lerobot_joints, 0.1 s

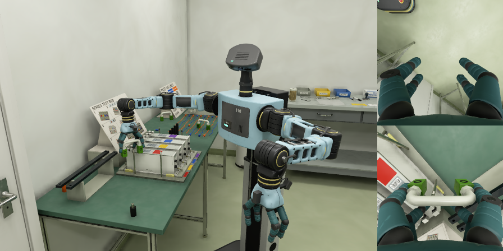R joints 82 60 -74 86 90 -96 24, 518 -334 172, 0 9 -100, 100 4 0, 107, tips 19 -60 131, 19 63 131, -19 25 130, -19 -26 130. L joints 96 76 -87 74 89 -97 -93, 470 536 202, 3 0 -100, 1 100 0, 69, tips 19 42 131, 19 -43 131, -19 -43 131, -19 42 131. Torso joints 729. Base. Camera 1026 1019 725, -51 -81 -30, -84 54 -1
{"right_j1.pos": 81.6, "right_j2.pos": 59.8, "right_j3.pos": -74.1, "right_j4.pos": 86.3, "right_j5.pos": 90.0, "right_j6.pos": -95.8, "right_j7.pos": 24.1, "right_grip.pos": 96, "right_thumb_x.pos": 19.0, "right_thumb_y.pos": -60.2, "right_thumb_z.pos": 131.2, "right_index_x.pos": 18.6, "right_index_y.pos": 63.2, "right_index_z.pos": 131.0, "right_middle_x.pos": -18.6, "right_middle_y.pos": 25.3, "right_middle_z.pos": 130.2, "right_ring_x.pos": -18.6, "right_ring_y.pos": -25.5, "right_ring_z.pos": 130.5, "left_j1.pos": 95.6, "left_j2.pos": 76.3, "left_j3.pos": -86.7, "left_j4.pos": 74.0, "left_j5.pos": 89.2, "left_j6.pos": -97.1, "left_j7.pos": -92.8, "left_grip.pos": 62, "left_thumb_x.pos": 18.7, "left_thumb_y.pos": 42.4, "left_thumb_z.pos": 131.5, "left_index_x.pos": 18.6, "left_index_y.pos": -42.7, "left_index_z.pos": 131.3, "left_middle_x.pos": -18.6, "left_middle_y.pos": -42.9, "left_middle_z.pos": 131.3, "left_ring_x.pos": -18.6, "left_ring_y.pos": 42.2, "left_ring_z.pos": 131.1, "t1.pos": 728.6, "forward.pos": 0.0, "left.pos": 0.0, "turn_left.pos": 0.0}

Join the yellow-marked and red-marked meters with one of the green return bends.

{"right_j1.pos": 83.7, "right_j2.pos": 64.5, "right_j3.pos": -72.9, "right_j4.pos": 79.9, "right_j5.pos": 90.2, "right_j6.pos": -101.5, "right_j7.pos": -5.1, "right_grip.pos": 83, "right_thumb_x.pos": 19.0, "right_thumb_y.pos": -44.9, "right_thumb_z.pos": 134.0, "right_index_x.pos": 18.6, "right_index_y.pos": 38.2, "right_index_z.pos": 135.1, "right_middle_x.pos": -18.6, "right_middle_y.pos": 24.9, "right_middle_z.pos": 130.1, "right_ring_x.pos": -18.6, "right_ring_y.pos": -25.5, "right_ring_z.pos": 130.0, "left_j1.pos": 95.6, "left_j2.pos": 76.3, "left_j3.pos": -86.7, "left_j4.pos": 74.0, "left_j5.pos": 89.1, "left_j6.pos": -97.1, "left_j7.pos": -92.8, "left_grip.pos": 62, "left_thumb_x.pos": 18.7, "left_thumb_y.pos": 42.4, "left_thumb_z.pos": 131.5, "left_index_x.pos": 18.6, "left_index_y.pos": -42.8, "left_index_z.pos": 131.2, "left_middle_x.pos": -18.6, "left_middle_y.pos": -43.2, "left_middle_z.pos": 131.3, "left_ring_x.pos": -18.6, "left_ring_y.pos": 42.4, "left_ring_z.pos": 131.1, "t1.pos": 728.6, "forward.pos": 0.1, "left.pos": 0.1, "turn_left.pos": 0.0}
